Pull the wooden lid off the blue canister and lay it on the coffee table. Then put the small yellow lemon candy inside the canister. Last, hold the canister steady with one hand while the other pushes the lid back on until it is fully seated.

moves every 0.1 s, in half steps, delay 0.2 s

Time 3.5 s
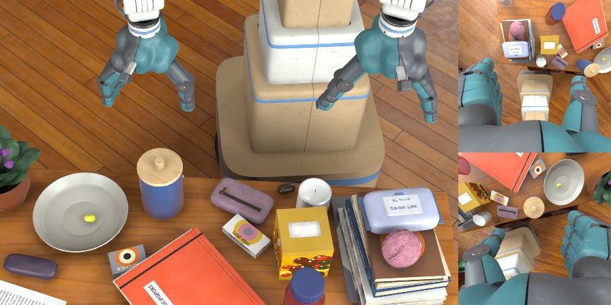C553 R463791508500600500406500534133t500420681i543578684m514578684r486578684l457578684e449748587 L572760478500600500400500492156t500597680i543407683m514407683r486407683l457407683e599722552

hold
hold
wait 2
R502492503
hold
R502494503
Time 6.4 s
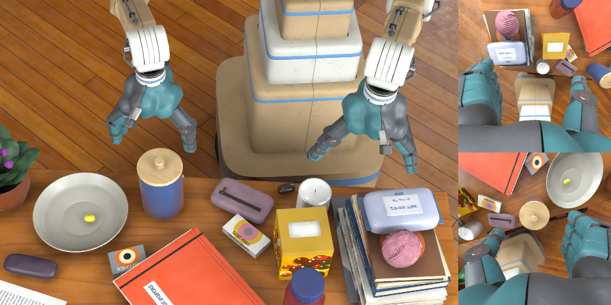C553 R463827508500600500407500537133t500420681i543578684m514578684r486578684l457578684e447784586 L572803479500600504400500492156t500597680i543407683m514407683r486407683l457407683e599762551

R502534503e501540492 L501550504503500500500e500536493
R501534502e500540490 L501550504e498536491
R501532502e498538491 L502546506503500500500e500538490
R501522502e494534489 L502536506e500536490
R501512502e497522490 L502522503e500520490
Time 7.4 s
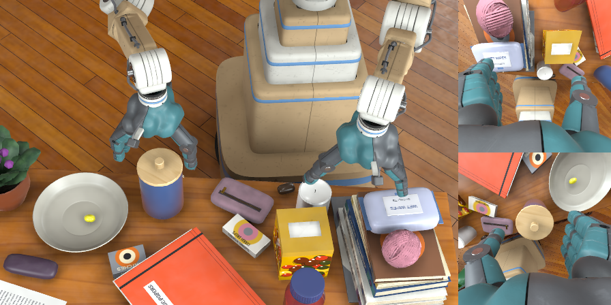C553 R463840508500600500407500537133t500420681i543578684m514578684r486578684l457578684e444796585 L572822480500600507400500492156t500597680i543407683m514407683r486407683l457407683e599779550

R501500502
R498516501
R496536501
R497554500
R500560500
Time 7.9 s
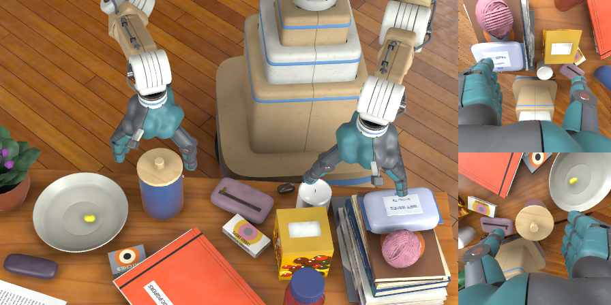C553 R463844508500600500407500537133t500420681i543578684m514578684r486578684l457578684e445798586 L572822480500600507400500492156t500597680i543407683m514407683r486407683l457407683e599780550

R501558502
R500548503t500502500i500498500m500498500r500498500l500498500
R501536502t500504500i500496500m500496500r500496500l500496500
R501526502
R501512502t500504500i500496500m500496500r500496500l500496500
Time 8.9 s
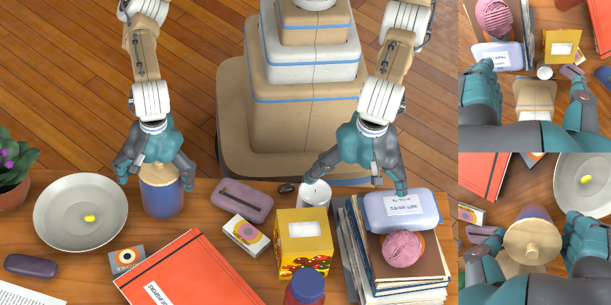C553 R462862508500600500407500537121t500426681i543573684m514573684r486573684l457573684e452805589 L572822480500600508400500492156t500597680i543407683m514407683r486407683l457407683e599780550

Rt500503500i500496500m500496500r500496500l500496500
Ri500496500m500496500r500496500l500496500
Rt500503500i500496500m500496500r500496500l500496500
Ri500496500m500496500r500496500l500496500
Rt500503500i500496500m500496500r500496500l500496500
Rt500503500i500496500m500496500r500496500l500496500
Ri500496500m500496500r500496500l500496500
Rt500503500i500496500m500496500r500496500l500496500
Rt500498500i500496500m500496500r500496500l500496500
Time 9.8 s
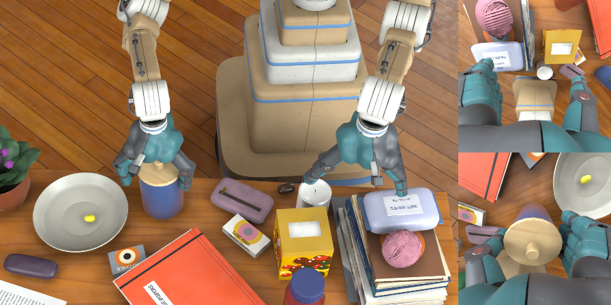C553 R462862508500600500407500537106t500431681i543563684m514563684r486563684l457563684e452805589 L572822480500600508400500492156t500597680i543407683m514407683r486407683l457407683e599780550

Ri500496500m500496500r500496500l500496500
Ri500496500m500496500r500496500l500496500
Ri500495500m500495500r500495500l500495500
Ri500495500m500495500r500495500l500495500
Ri500495500m500495500r500495500l500495500
Rt500499500i500495500m500495500r500501500l500495500
Ri500495500m500495500l500495500
Rt500499500
Ri500495500m500495500l500495500
Rt500498500
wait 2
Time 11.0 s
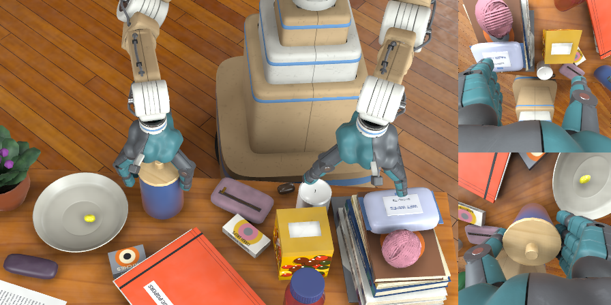C553 R462862508500600500407500537101t500427681i543554684m514554684r486554684l457554684e452805589 L572822480500600508400500492156t500597680i543407683m514407683r486407683l457407683e599780550

Ri500495500m500495500l500495500
Rt500499500m500500499l500500499
Rt500503500i500499500m500499500r500499500l500499500
Rt500510501i500496500m500496500r500496500l500496500
Rt500517501i500493500m500493500r500493500l500493500
Rt500519500i500491499m500491499r500491499l500491499
Rt500518500i500490499m500490499r500489499l500490499
Rt500518500m500489499
Rt500517500r500489499
hold
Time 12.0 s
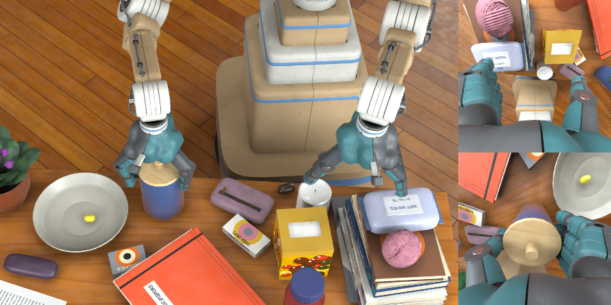C553 R462863508499600501407499537095t500433681i543553684m514553684r486553684l457553684e452805589 L572822480500600508400500492156t500597680i543407683m514407683r486407683l457407683e599780550

hold
hold
hold
R502494499
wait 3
R503494500497500500500
hold
hold
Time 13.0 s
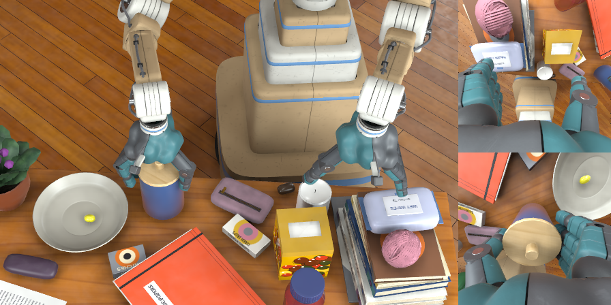C553 R462863507499600501407499538095t500433681i543553684m514553684r486553684l457553684e453805589 L572822480500600508400500492156t500597680i543407683m514407683r486407683l457407683e599780550

hold
hold
R501484502 L492498499496510508500t500494500i500506500m500506500r500506500l500506500
R501474502 L482498496491522514500t500489500i500511500m500511500r500511500l500511500
R500462503 L474498492485532521500t500488500i500512500m500512500r500512500l500512500
R500452503 L467498489483540527500i500506500m500506500r500506500l500506500
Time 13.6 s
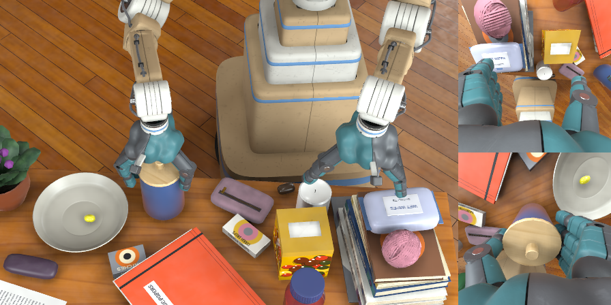C553 R462861507499600500407499537095t500433680i543553684m514553684r486553684l457553684e452805589 L570823479496600506400496497156t500594681i543410684m514410684r486410684l457410684e599781551

R501438502 L464498492481546531500t500496501i500501500m500501500r500501500l500501500
R507432502 L466500495479546533500t500500499i500501500m500501500r500501500l500501500
R525432504498500494500 L470500500479546533500t500499500i500501500m500501500r500501500l500501500
R548436507494500489500 L470500503479546533500t500491502i500504501m500504501r500504501l500504501
R562444509492500486500 L472500506479546533500t500500499i500501500m500501500r500501500l500501500
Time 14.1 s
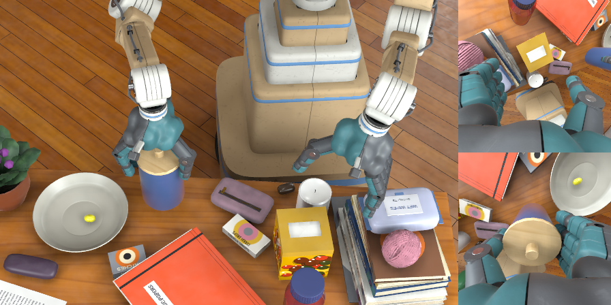C553 R463848507500600499407500538095t500433680i543553684m514553684r486553684l457553684e446800587 L561823476470595495412474540141t500585681i543418684m514418684r486418684l457418684e603788555

R569450509493500483500 L474500509479546533500t500497500i500501500m500501500r500501500l500501500
R572452509493500483500 L476500511479546533500t500492502i500504501m500504501r500504501l500504501
R573452508493498483500 L476500515481546531500t500500499i500499500m500499500r500499500l500499500
R573452508493498483500 L480502520481546531500t500494501i500502500m500502500r500502500l500502500
R573452508491500482500 L481502521481546534500t500504498i500499499m500499499r500499499l500499499
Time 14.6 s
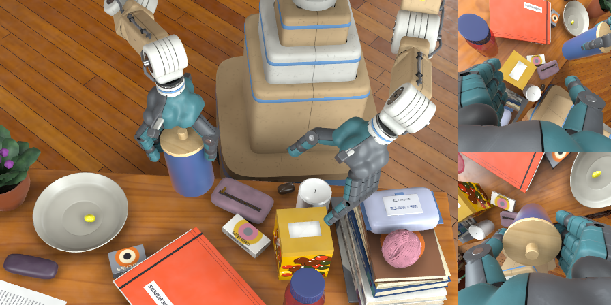C553 R479836509512599492408514538095t500433680i543553684m514553684r486553684l457553684e446799587 L553824477444583497445465576135t500581681i543420684m514420684r486420684l457420684e608792557

R568456507491500484500 L483500525482544533500t500499500
R562458507492500486500 L486500528481544531500t500504498
R558460507492498486500 L487500532479546533500t500503499
R553464508492498486500 L489500536481546531500
R545468507494500489500 L490500537481542529500
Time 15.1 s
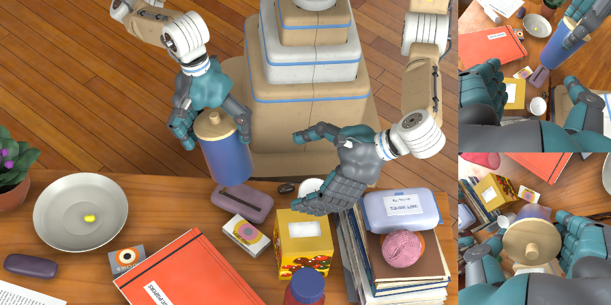C553 R498825510525596484411529536094t500433680i543553684m514553684r486553684l457553684e449801585 L546825483424564514494472596133t500579681i543421684m514421684r486421684l457421684e613791555

R539470506496500491500 L491500539482538526500
R536474506496500491500 L494498536485534521500
R531476505496500491500 L497496532489528518500
R525480504497498492500 L497496527492522513500
R520484503498498494500 L498496521494516509500
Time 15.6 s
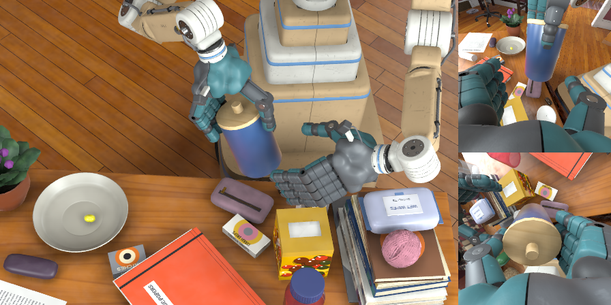C553 R511817512534592479415540534094t500433680i543553684m514553684r486553684l457553684e454804583 L543826493419546537540495592135t500582680i543421684m514421684r486421684l457421684e611782549

R510488503 L501494514
hold
R502492503499500498500 L504494509499500498500
hold
hold
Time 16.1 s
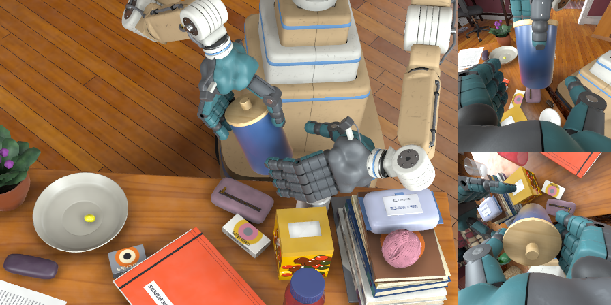C553 R514815512537590478416543533094t500433680i543553684m514553684r486553684l457553684e456804582 L543826495421542544549501587135t500582680i543421684m514421684r486421684l457421684e610778547

L502494509
hold
R500494503
R501496504
hold
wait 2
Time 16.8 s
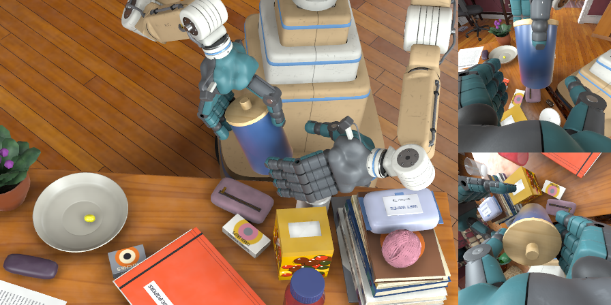C553 R515816512537590478416543533094t500433680i543553684m514553684r486553684l457553684e456805583 L543826495421543544549501587135t500582680i543421684m514421684r486421684l457421684e610778547

L486500518
L467508529499498498500
L451516538
L444520539499500498500
L447522536
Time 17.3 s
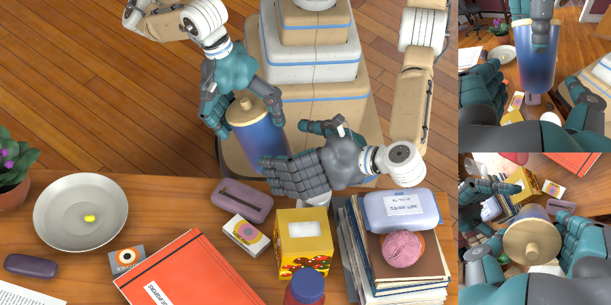C553 R515816512537590478416543533094t500433680i543553684m514553684r486553684l457553684e456805583 L536829500421544543548501588135t500582680i543421684m514421684r486421684l457421684e607785552

L455520530t500497500i500503500m500503500r500503500l500503500
L468514524t500495500i500505500m500505500r500505500l500505500
L479510518
L491502512t500496500i500505500m500505500r500505500l500505500
Lt500496500i500502500m500502500r500502500l500502500
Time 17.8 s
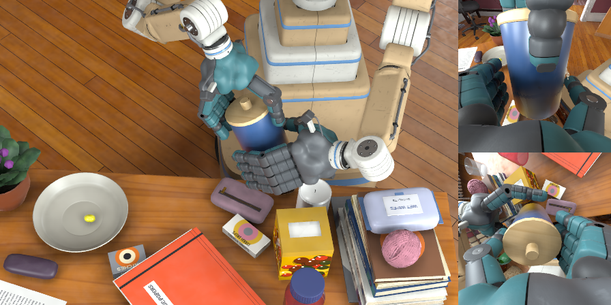C553 R515816512537590478416543533094t500433680i543553684m514553684r486553684l457553684e456805583 L524835506421544543548501588128t500578681i543425684m514425684r486425684l457425684e600788556

Lt500499500i500502500m500502500r500502500l500502500
Lt500496500i500502500m500502500r500502500l500502500
Lt500490502i500505501m500505501r500505501l500505501
Lt500496500i500505500m500505500r500505500l500505500
Lt500496500i500505500m500505500r500505500l500505500
Lt500498499
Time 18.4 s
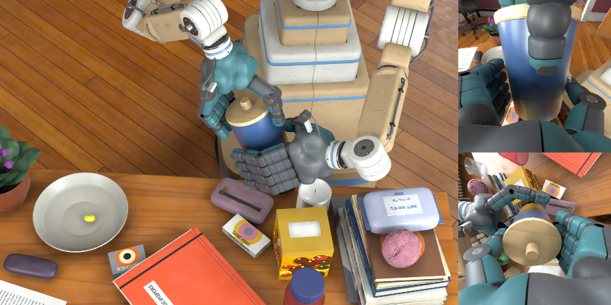C553 R515816512537590478416543533094t500433680i543553684m514553684r486553684l457553684e456805583 L524835506421544543548501588115t500571681i543430684m514430684r486430684l457430684e600788556

Lt500497500i500504500m500504500r500504500l500504500
Lt500497500i500504500m500504500r500504500l500504500
Lt500496500i500504500m500504500r500504500l500504500
Lt500501500i500504500m500504500r500504500l500504500
Li500504500m500504500r500504500l500504500
Li500505500m500505500r500505500l500505500
Li500505500m500505500r500505500l500505500
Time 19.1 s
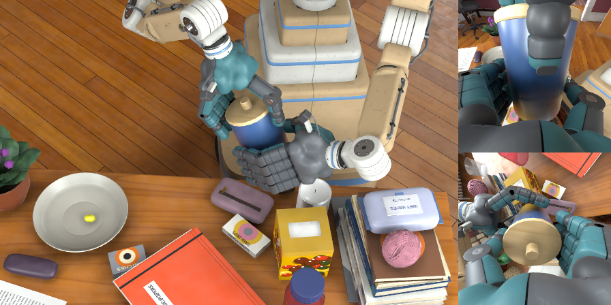C553 R515816512537590478416543533094t500433680i543553684m514553684r486553684l457553684e456805583 L524835506421544543548501588105t500569681i543438684m514438684r486438684l457438684e600789556

Li500505500m500505500r500505500l500505500
Lt500501500i500505500m500505500r500505500l500505500
Li500505500m500505500r500505500l500505500
Li500505500m500505500r500505500l500505500
Lt500501500i500505500m500505500r500505500l500505500
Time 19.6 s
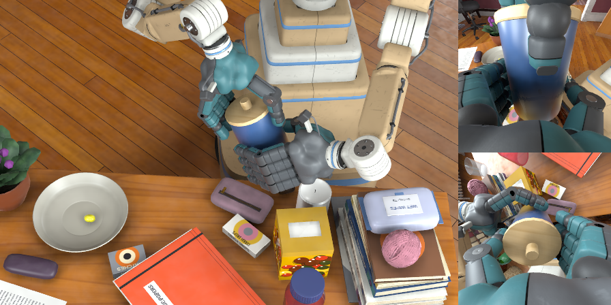C553 R515816512537590478416543533094t500433680i543553684m514553684r486553684l457553684e456805583 L524835506421544543548501588100t500570681i543444684m514444684r486444684l457444684e600788556

Li500505500m500505500r500505500l500505500
Li500499500m500500499r500505500l500505500
Lt500501500m500499500r500500499l500505500
L502494506500500500500i500498500
Lt500501500
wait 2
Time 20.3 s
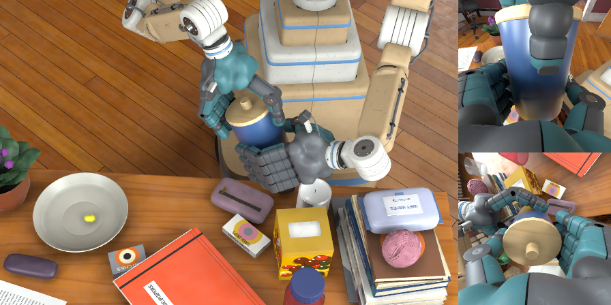C553 R515816512537590478416543533094t500433680i543553684m514553684r486553684l457553684e456805583 L524835506421544543548500588098t500572681i543448684m514448684r486448684l457448684e600788556

Lt500501500
L503494508
L504492509t500494501i500503500m500503500r500503500l500503500
L504490509t500486501i500506500m500506500r500506500l500506500
Lt500479500i500509499m500509499r500509499l500509499
hold
Lt500482500i500511499m500511499r500511499l500511499
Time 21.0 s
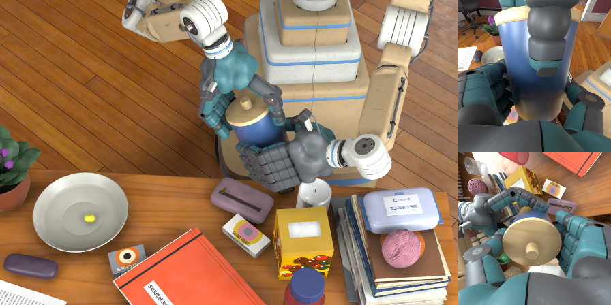C553 R515815512538590478416543533094t500433680i543553684m514553684r486553684l457553684e456805583 L524834506421545543548500588094t500568681i543448684m514448684r486448684l457448684e600790557

L503494508
Lt500484500
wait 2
R500492503
hold
R501494502
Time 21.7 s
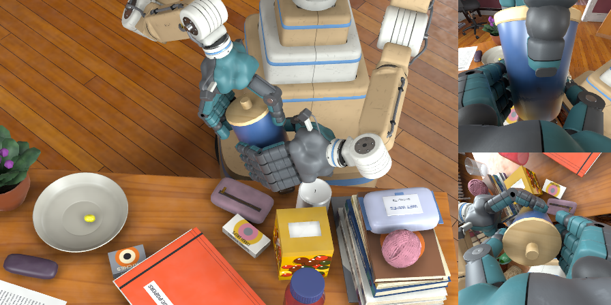C553 R515815512538590478416543533094t500433680i543553684m514553684r486553684l457553684e455804583 L524834507421544542547500588093t500567681i543448684m514448684r486448684l457448684e600790557

hold
R500492503499500498500
R500492503
hold
hold
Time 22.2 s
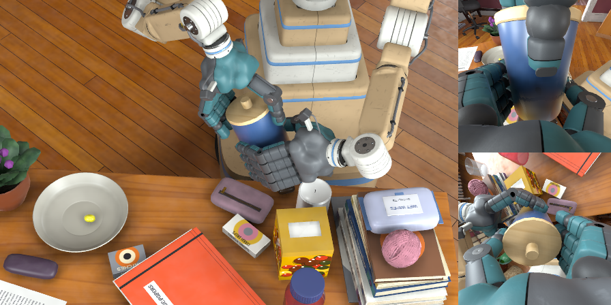C553 R515815512538590478416543533094t500433680i543553684m514553684r486553684l457553684e455804583 L524834507421544542547500588093t500567680i543448684m514448684r486448684l457449684e600790557

R501496502498500501500t500515501i500492499m500491499r500490499l500492499
Rt500506501i500497500m500496500r500496500l500497500
R501496502t500499500i500501500m500501500r500501500l500501500
R501496502500498500500t500499500
Rt500499500i500502500m500502500r500502500l500502500 L502494506
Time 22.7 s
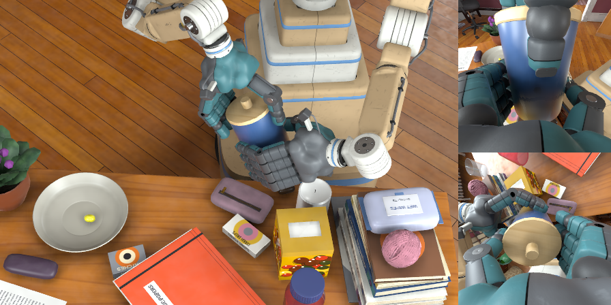C553 R515815512537590478416543534095t500432681i543553684m514553684r486553684l457553684e456805583 L524834507421545542548500588093t500567680i543449684m514448684r486449684l457449684e600790557

Rt500498500i500502500m500502500r500502500l500502500
Rt500496500i500505500m500505500r500505500l500505500
Rt500489500i500515500m500515500r500515500l500515500
Rt500483500i500518500m500518500r500522499l500518500
Rt500487500i500516500m500516500r500518500l500516500
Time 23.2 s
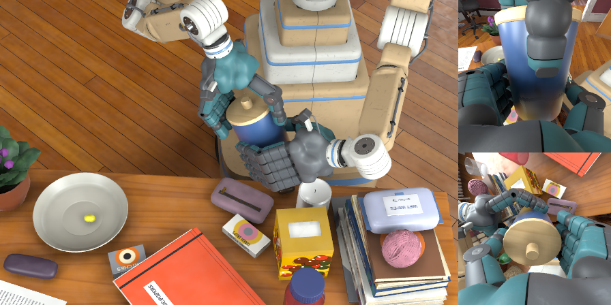C553 R515815512538590478416543533103t500429681i543557684m514557684r486557684l457557684e456805583 L524835507421544543548500588093t500567680i543449684m514449684r486449684l457449684e600790557

Rt500494500i500510500m500510500r500510500l500510500
Rt500501500
Rt500504500
hold
hold
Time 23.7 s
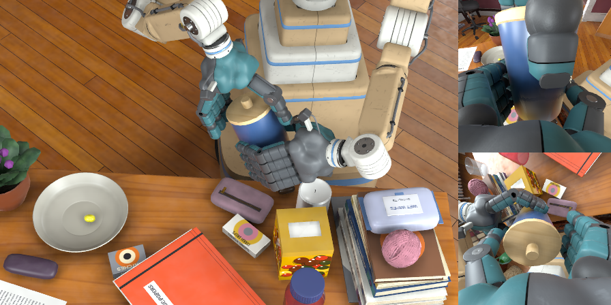C553 R515815512538590478416543533133t500418681i543576684m514576684r486576684l457576684e456805583 L524835507421544543548501588093t500567680i543449684m514449684r486449684l457449684e600790557

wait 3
R494482505
R486468505
R482456509
R481450511499498498500
R482450513
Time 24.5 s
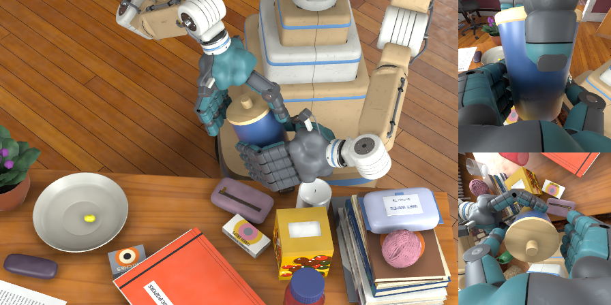C553 R513811513538590478416543533131t500420681i543577684m514577684r486577684l457577684e448798581 L524835507421544543548501588093t500567680i543449684m514449684r486449684l457449684e600790557

R485456513
R490466510500500497500
R493474508
R496484505
hold
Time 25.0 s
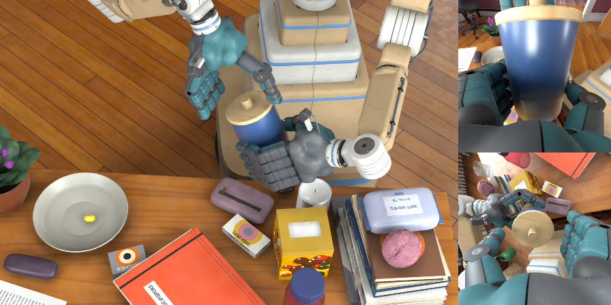C553 R508800515539589478417544533131t500420681i543577684m514577684r486577684l457577684e435784581 L524835507421544543548501588093t500567680i543449684m514449684r486449684l457449684e600790557

hold
R502498503t500502500i500498500m500498500r500498500l500498500
R505500504498500501500t500507500i500493500m500493500r500493500l500493500
R505502504t500511500i500489500m500489500r500489500l500489500
R505502504500502503500t500511500i500489500m500489500r500489500l500489500
R505500504t500511500i500489500m500489500r500489500l500489500
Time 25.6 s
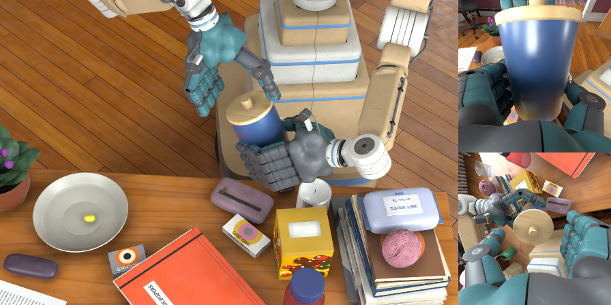C553 R508800516539589477417545532127t500422681i543575684m514575684r486575684l457575684e435784581 L524835507421544543548501588093t500567680i543449684m514449684r486449684l457449684e600790557

R507500502t500511500i500489500m500489500r500489500l500489500
R504502502t500511500i500489500m500489500r500489500l500489500
R503502500t500511500i500489500m500489500r500489500l500489500
R503500500t500511500i500489500m500489500r500489500l500489500
R503500500t500511500i500489500m500489500r500489500l500489500
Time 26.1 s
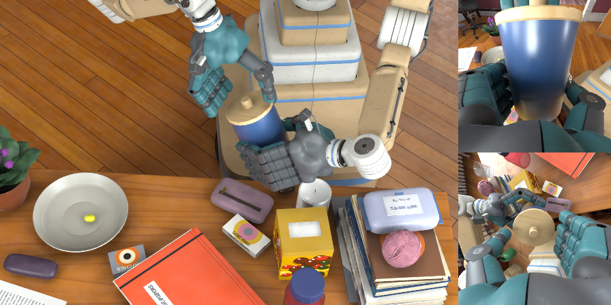C553 R509801516538590477416544533097t500436681i543558684m514558684r486558684l457558684e438787581 L524835507421544543548501588093t500567680i543449684m514449684r486449684l457449684e600790557

Rt500511500i500488500m500488500r500488500l500488500
R502500503t500511500i500488500m500488500r500488500l500488500
R502500503t500512500i500487500m500487500r500487500l500487500
Rt500512499i500488499m500488499r500488499l500488499
Rt500512499i500494499m500494499r500494499l500494499
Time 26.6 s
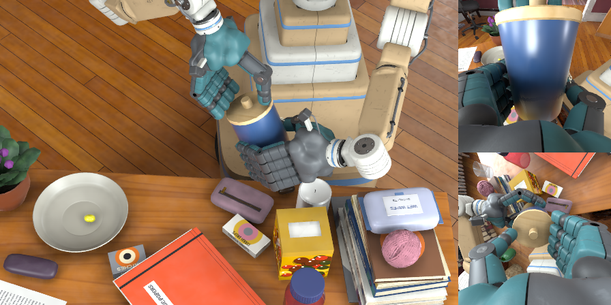C553 R510802515538590477416544533067t500449681i543542684m514542684r486542684l457542684e439789581 L524835507421544543548501588093t500567680i543449684m514449684r486449684l457449684e600790557

R501496502t500501499i500498499m500498499r500498499l500498499
Rt500505499i500497500m500497500r500497500l500497500
Rt500502500i500498500m500498500r500498500l500498500
Rt500505500
R501498502
R503498500t500504500
